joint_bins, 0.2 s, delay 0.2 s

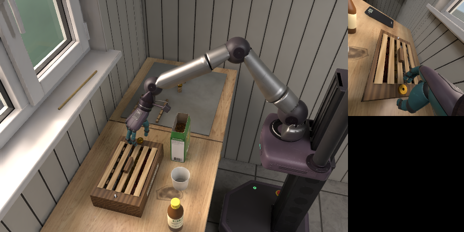R joints 5 48 26 70 12 43 -60, 658 204 110, -1 -2 -100, 47 88 -2, 52, tips 15 13 124, 24 80 125, 6 80 125, -10 40 66, -21 39 59. Torso joints 681. Base. Camera 284 983 1052, 20 -70 -69, -96 -27 -1

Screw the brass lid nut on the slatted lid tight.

113 152 132 80 115 182 90 109 128 129 128 128 126 128 128 126 128 127 128 128 128 128 128 128 128 128 128
